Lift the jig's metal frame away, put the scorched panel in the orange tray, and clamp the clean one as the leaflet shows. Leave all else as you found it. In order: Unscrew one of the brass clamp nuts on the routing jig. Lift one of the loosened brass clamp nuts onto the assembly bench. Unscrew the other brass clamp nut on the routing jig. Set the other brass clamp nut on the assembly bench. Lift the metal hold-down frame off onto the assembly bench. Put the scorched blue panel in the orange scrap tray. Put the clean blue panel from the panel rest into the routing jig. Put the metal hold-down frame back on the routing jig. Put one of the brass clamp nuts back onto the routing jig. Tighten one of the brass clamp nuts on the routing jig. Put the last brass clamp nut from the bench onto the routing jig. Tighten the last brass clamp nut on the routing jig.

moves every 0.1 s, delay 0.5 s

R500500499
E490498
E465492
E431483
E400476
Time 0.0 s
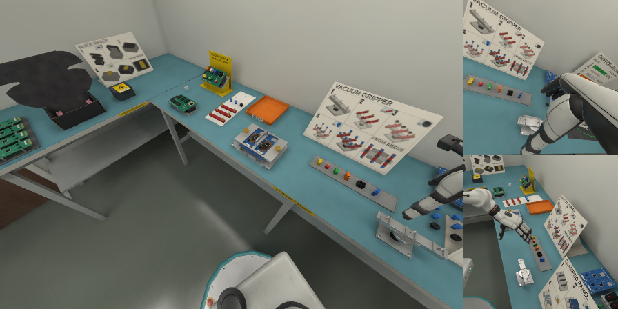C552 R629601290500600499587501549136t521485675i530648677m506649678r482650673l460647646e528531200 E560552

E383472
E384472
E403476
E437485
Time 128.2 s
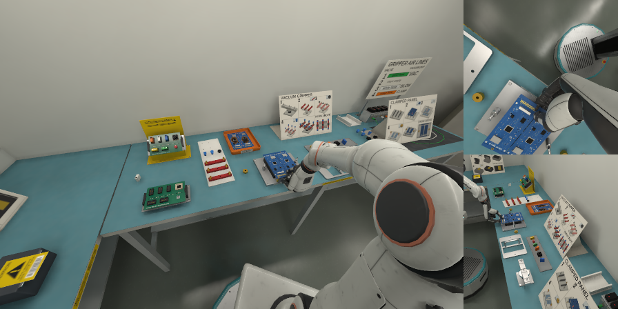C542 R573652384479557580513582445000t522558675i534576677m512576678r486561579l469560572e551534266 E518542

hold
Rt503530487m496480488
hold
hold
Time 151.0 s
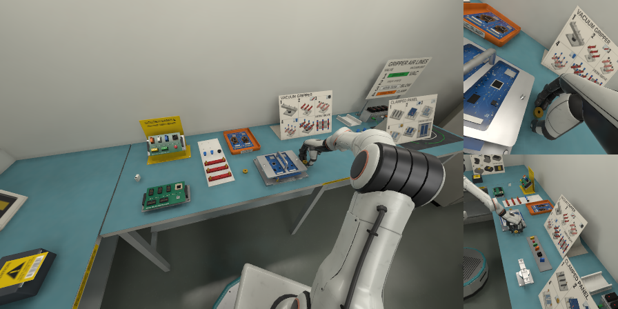C542 R610661413500600499494501600033t521538677i534592678m509592678r486557594l470556584e572554298 E518542

R498485500501499500500t501508498i499497499m500497498r500500499
R497469500501497500500t501514496i499496498m500495497r500500496l500501497
R495460498501492500500t502519495i498494498m500492497l501500496
R493464497500487500500t501517495i498493497r500500496l501501496
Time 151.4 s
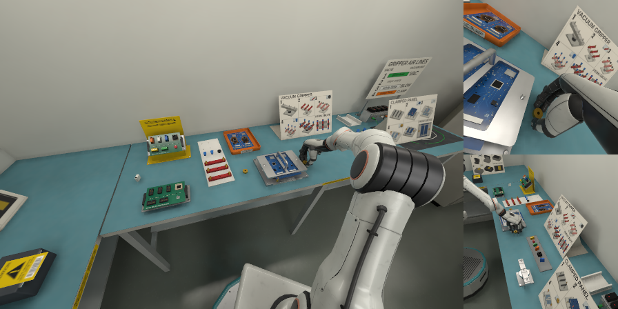C542 R610661413500600499494501600023t521541678i534585679m509586679r486557594l470556584e572554298 E518542

R492471497500484500500i498492498r500500496l501501496
R491476496500482501500i498491497r500500496
R490484496499482501500r500501496l500501497
R490491496499482501500m499491497r500501496l500501497
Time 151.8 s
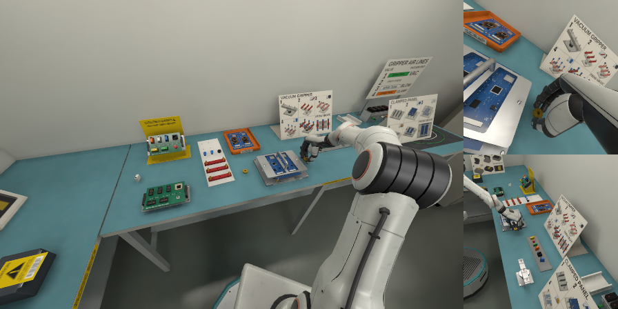C542 R608650413501600500487500599021t521543677i534585678m509586678r486557591l470556582e571552295 E518542

R490497496499482501500
R491500495499482501500r500501496l500501497
R490501496499482501500
R489501497500482501500m500492497r499501497l500501497
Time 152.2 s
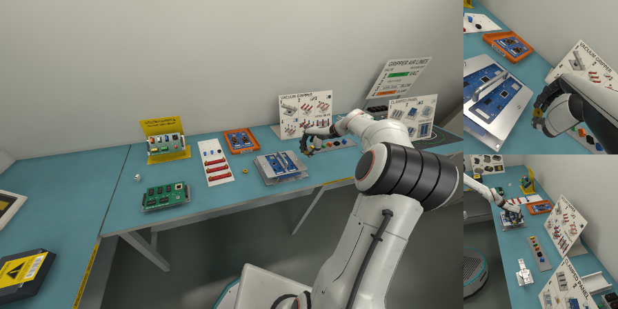C542 R604640412501600500462500593020t522544677i534585678m509586678r486557586l470557578e572552296 E518542

R489501497500482501500
R490500496499482501500r499502499
R490501496499482500500
R491501497499483500500
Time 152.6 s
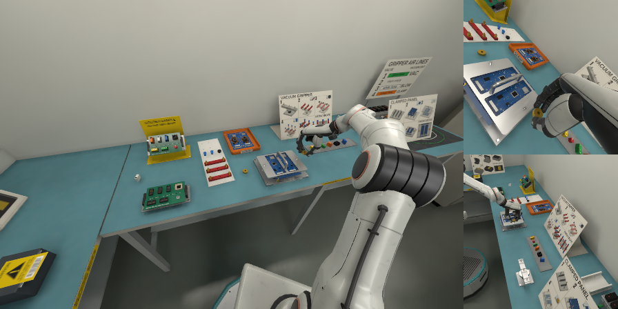C542 R600639411501600500438501579020t522544677i533585678m508585678r486558582l469559574e574556299 E518542

R493504497499487501500t500516496r500502499
R495507498499492501500
R497507498499495501500
R498504498499497500500
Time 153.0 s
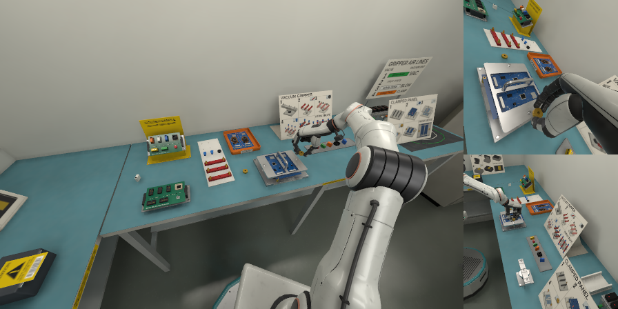C542 R596640410502600501419501559020t522544677i533585678m509585678r485560580l469559572e576562304 E518542

hold
R499500499
R500500499500500501500
hold
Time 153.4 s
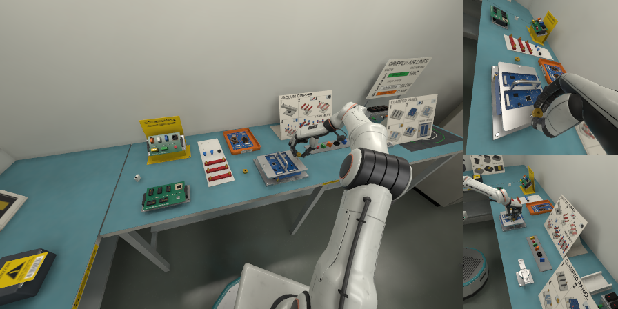C542 R594642410501600501411500546020t521543677i533585678m509585678r486561579l469559572e577566308 E518542

R500499499
hold
hold
R500499498
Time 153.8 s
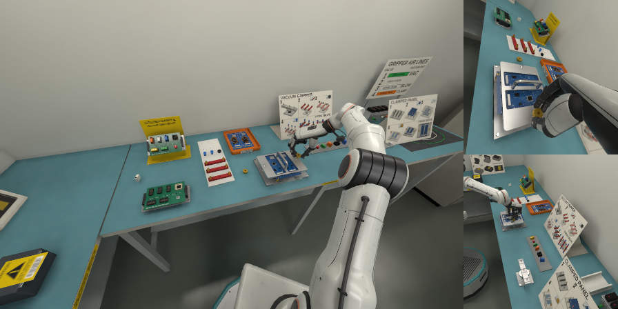C542 R593643410501600500411501545020t521543677i533585678m509585678r486561579l469559572e577567309 E518542

R500500497
R500502498
R500505499
R500508499
R500508498
R500505498500506500500
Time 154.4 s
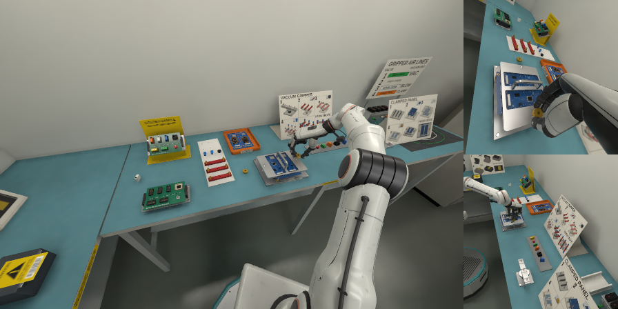C542 R593643409500600500411500545020t521543677i533585678m509585678r486561579l469559572e577566308 E518542

R500501498500512499500
R500500498501515499500t501516496i499493498m500492496
R500500498501516500500
R500500498500521500500
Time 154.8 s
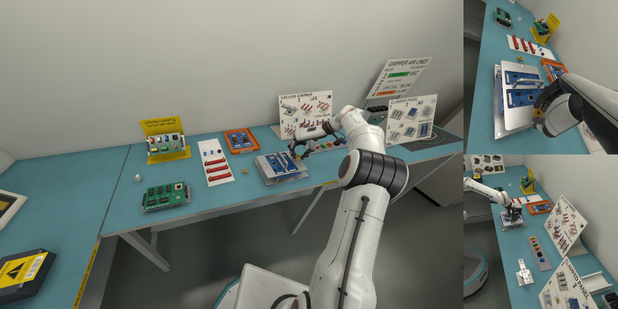C542 R593646409500600500411500545020t521543677i533585678m509585678r486561579l469559572e577567309 E518542

R500500498500527500500
R500500498501529499500
R500500498501528499500
R500500498501524499500
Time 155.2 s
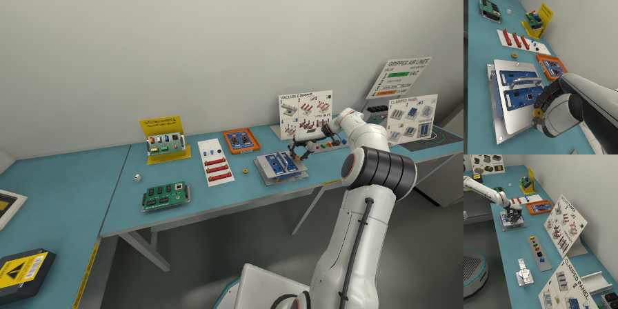C542 R593647409501600500420501560020t520543677i534584678m509586678r486561579l469559572e575560303 E518542

R500500498501520499500
R500499498501514499500
R499499498500508499500
R499500498500504499500t503515496m499490496
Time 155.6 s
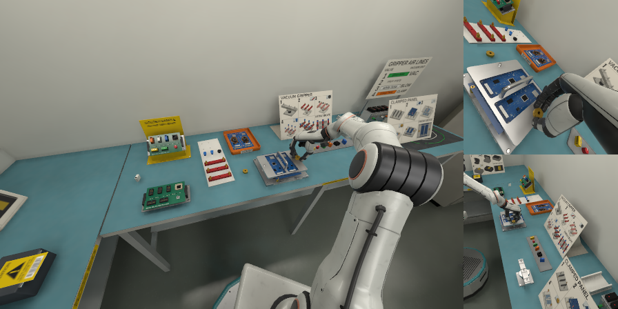C542 R593647409500600499450501586020t520544677i534584678m509586678r486561579l469559572e569551295 E518542

R500500498500502500500
hold
hold
Rt501508498i499496499m500495498
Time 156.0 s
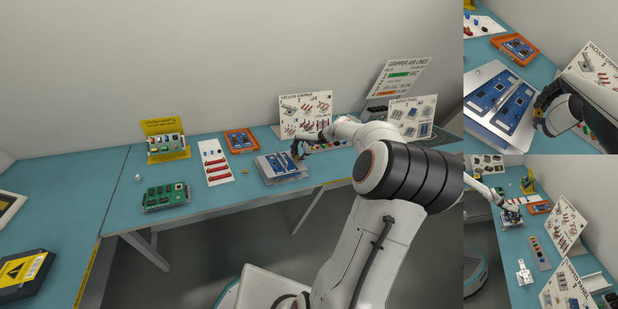C542 R593647409500600500474500597020t520544677i534585678m509586678r486561579l469559572e565547291 E518542

Rt499500500i500499500m500501500
Rt500499500i500501500
Rt500498500i500502500m500502500
Rt500498500i500502500m500502500
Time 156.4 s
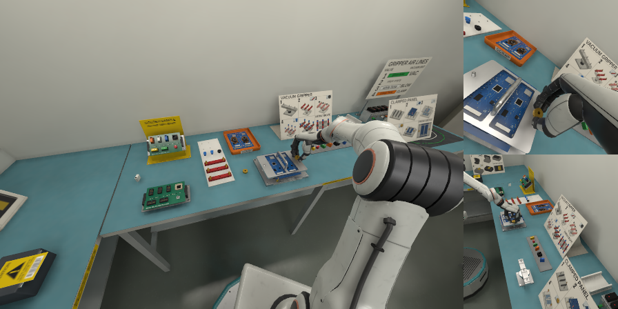C542 R593647409500600500477500597021t520543677i534585678m508587678r486561579l469559572e565547290 E518542

Rt500497500i500503500m500502500
Rt501493500i500510500m500509500r500498505l501498505
Rt501490500i500513500m500513500l500498505
Rt501493500m500510500r500497510l501497508
Rr500499506l501498506
Rr500500505l500500504
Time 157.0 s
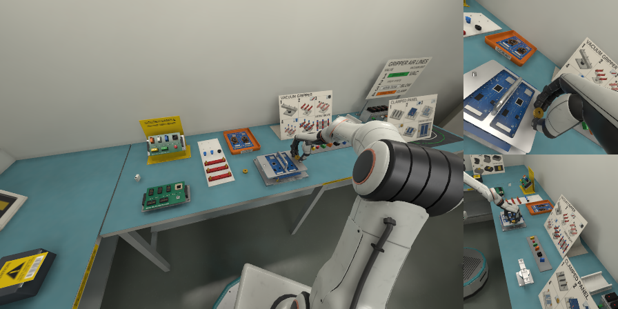C542 R593647409500600499477501597027t520541677i534588678m508590678r486561579l469559572e565546290 E518542

Rr500500503l500500502
Rm501500500r500500503l500500503
Rl501500502
R500496499r500499502l501500502
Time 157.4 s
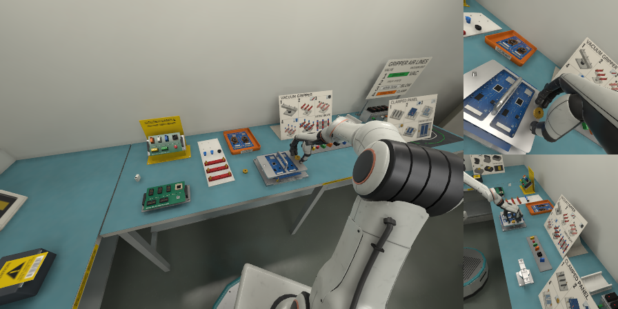C542 R593647409500600499477501597048t521532677i534601678m508601678r486558589l470556580e565546290 E518542

R500490499
R499486499r500499501
R499487497
R499491494t501506500i500494500m500494500
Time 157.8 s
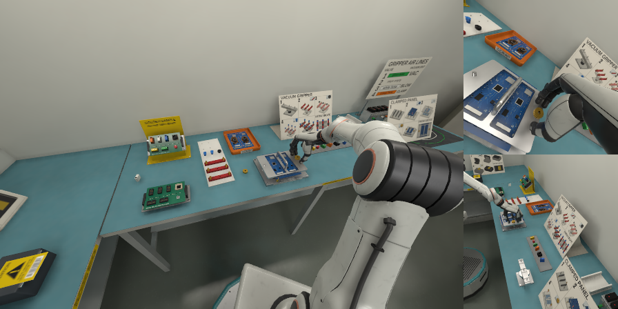C542 R593647409500600499477501597048t521532677i534601678m509601678r486558592l469556584e565546290 E518542

R498494490
R497496486i500493500m500494500
R497497484t500505500i500493500m500494500
R497499483t500504500i500493500m500494500
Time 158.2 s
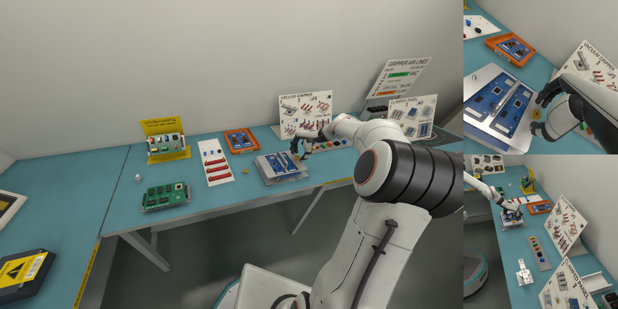C542 R593643408500600500477500597048t521532677i534601678m509601678r486557594l470556584e564545289 E518542

R497502485t500504500i500493500m500494500
R497503488t500505500i500493500m500494500
R498505492t500505500i500493500m500494500
R499506496t500505500i500493500m500494500
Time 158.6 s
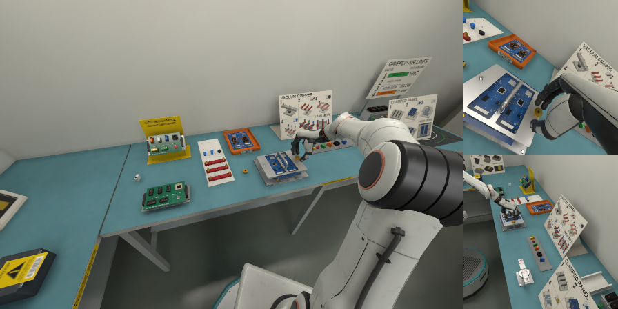C542 R592641403501600500477500597034t522538677i534593679m509594678r486557594l470556584e562543284 E518542

R500507498t499505500m500494500
R500508498t499505500m500494500
R500508499t500505500
R496506503t500506500
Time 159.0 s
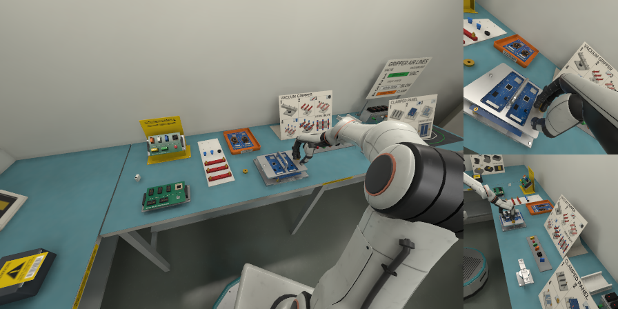C542 R590642398500600500477500597020t522544677i534584679m509586678r486557594l470556584e561541281 E518542

R490502509t500504499i499498499m500500499
R487502514i500499499m500504501
R490501517t500501500m500507503
R495501519i500501500m500510504
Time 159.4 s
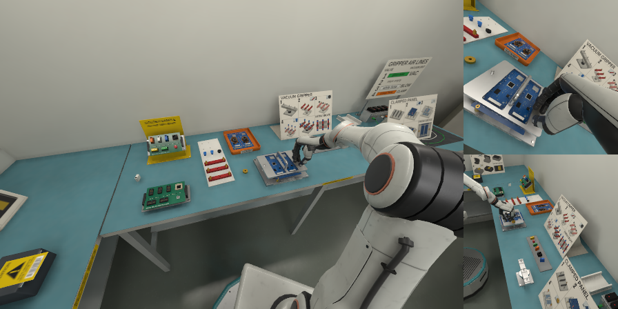C542 R590646398500600500477501597007t521550677i534579679m509577678r486557594l470556584e561541282 E518542

R502501520m500511505
R506500521m500509504
R507499520m500503502
R508499517m500497499
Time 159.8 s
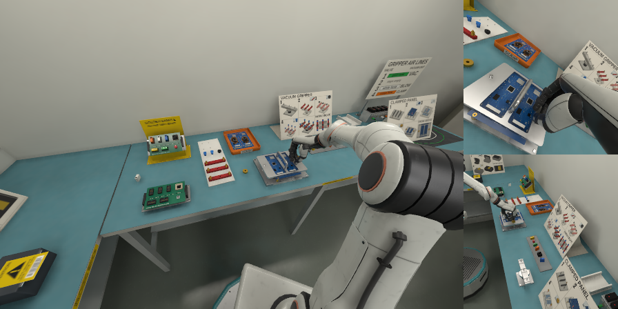C542 R586647404500600499477501597000t521554676i534578678m509572674r486557594l470556584e561543286 E518542

R514498514
R519498508t493501499m500496498
R523499500t491498500
R522500491t491494501
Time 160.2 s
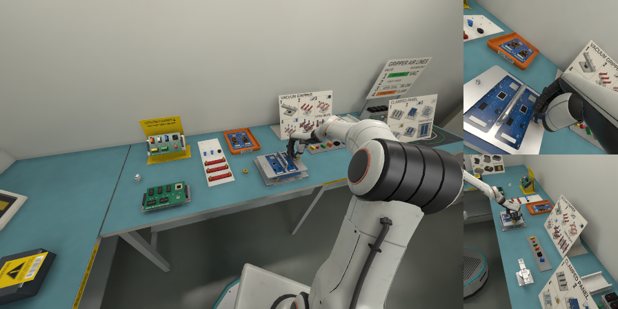C542 R587647412500600499477501597007t524553677i533578678m509584680r486557594l470556584e563547292 E518542

R519502485t493490502
R515501482t497489503
R514500481t499493502
R509499481t503500501
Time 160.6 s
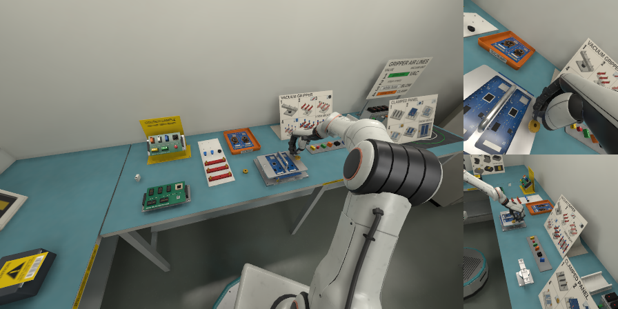C542 R593647416500600499477501597000t523562674i534579678m509579678r486557594l470556584e566551296 E518542

R503500478t504503500i499495499
R494500479i499493498
R485500483i500494499
R478499488
